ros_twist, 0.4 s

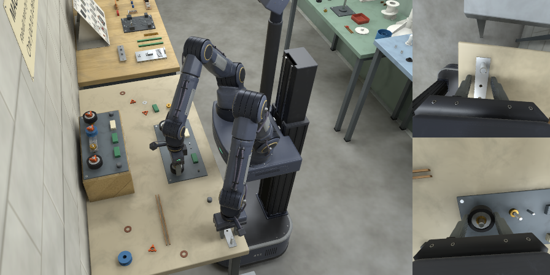R 389 118 33, 0 0 -100, 0 -100 0, 57. L 269 464 13, 0 0 -100, 100 2 0, 44. Camera 551 1184 1304, -18 -68 -71, -97 26 0

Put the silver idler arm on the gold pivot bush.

right_twist: {linear: {x: 0.002, y: 0.001, z: 0.000}, angular: {x: 0.00, y: 0.00, z: 0.00}}
right_gripper: {position: 0.072}
left_twist: {linear: {x: 0.001, y: 0.000, z: 0.000}, angular: {x: 0.00, y: 0.00, z: 0.00}}
left_gripper: {position: 0.000}
